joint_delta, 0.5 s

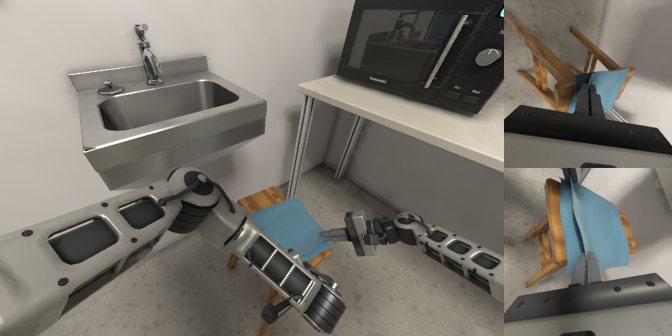R joints 45 41 -72 63 -50 51 -158, 488 -150 520, 11 81 -58, 54 44 72, 2. L joints 69 -10 -125 87 39 -94 61, 378 -18 521, 61 31 -73, 58 45 68, 2. Torso joints 185. Head 10 40. Camera 124 15 1068, 75 13 -64, 17 -99 0

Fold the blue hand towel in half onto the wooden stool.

R503504496509495495508511 L501500501501500499499511
